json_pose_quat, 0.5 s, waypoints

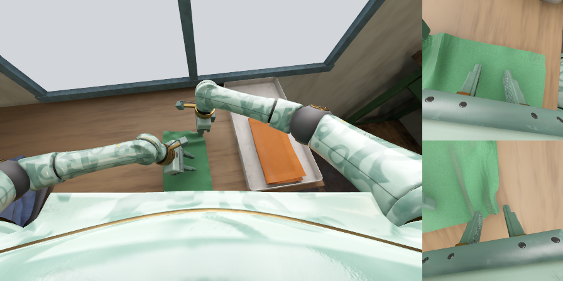R 442 49 829, -3 19 -98, 99 12 0, 38. L 300 75 812, 7 -56 -82, -99 -12 0, 40. Base. Head 0 64. Camera 111 1 1405, 44 0 -90, 0 -100 0
{"right": {"position": [0.442, 0.049, 0.829], "rotation": [0.072, -0.661, -0.744, -0.061], "gripper": 0.038}, "left": {"position": [0.300, 0.075, 0.812], "rotation": [0.198, 0.715, -0.633, 0.221], "gripper": 0.040}, "base": [0.000, 0.000, 0.000], "head": [-0.001, 1.118]}

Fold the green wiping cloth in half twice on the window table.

{"right": {"position": [0.441, 0.052, 0.824], "rotation": [0.052, -0.663, -0.746, -0.048], "gripper": 0.036}, "left": {"position": [0.301, 0.070, 0.806], "rotation": [0.199, 0.715, -0.632, 0.222]}}
